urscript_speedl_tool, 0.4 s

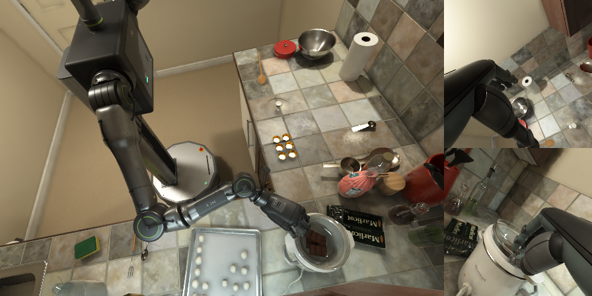R 168 802 140, 43 86 -29, 71 -52 -48, 2, tips 18 46 147, 25 68 149, 4 64 150, -15 72 144, -33 62 130. L 154 189 836, 0 100 0, -99 0 -16, 114, tips 18 13 147, 25 -124 148, 5 -124 149, -15 -125 145, -33 -123 122. Camera 992, -11 86 49, 99 13 0

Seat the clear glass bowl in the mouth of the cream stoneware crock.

speedl(in_tool([0.000, 0.007, -0.002, 0.00, 0.00, 0.00]), a=5) # right
rq_move(241) # right
set_thumb([0.002, -0.015, 0.003]) # right
set_index([0.000, 0.013, 0.002]) # right
set_middle([-0.001, 0.010, 0.002]) # right
set_ring([0.000, 0.008, 0.000]) # right
set_little([0.000, 0.008, 0.000]) # right
speedl(in_tool([0.000, 0.000, 0.000, 0.00, 0.00, 0.00]), a=5) # left
rq_move(0) # left
set_thumb([0.000, 0.000, 0.000]) # left
set_index([0.000, 0.000, 0.000]) # left
set_middle([0.000, 0.000, 0.000]) # left
set_ring([0.000, 0.000, 0.000]) # left
set_little([0.000, 0.000, 0.000]) # left
